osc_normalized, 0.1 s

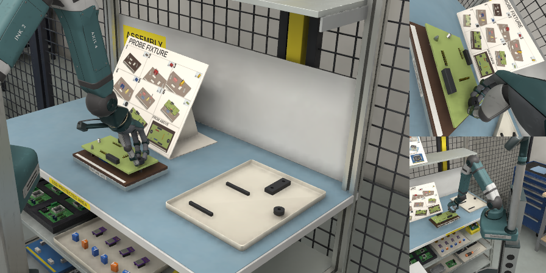R 429 -279 915, -7 -23 -97, 94 -33 1, 18, tips 14 28 124, 25 60 125, 6 61 125. Base. Camera -905 -448 1608, 91 -1 -42, 0 -100 1

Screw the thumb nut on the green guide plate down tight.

[0.000, 0.000, 0.000, 0.000, 0.005, 0.000, 1.00, 0.000, 0.000, 0.000, 0.000, 0.000, 0.000, 0.000, 0.000, 0.000, 0.000, 0.000, 0.000]
